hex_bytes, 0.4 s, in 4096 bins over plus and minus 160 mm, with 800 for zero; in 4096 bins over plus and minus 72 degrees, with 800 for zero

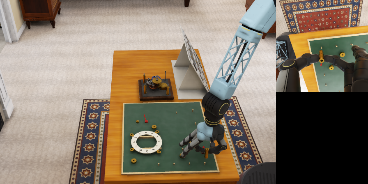R 292 1113 1015, -1 100 0, -99 -2 14, 10, tips 0 -19 158, 30 101 173, 0 14 160, -30 110 169. Camera 1205, -1 61 79, 100 1 0

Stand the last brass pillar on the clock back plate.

4CF9D86F97F87FF85DFFF800800800800800800800800800800800800
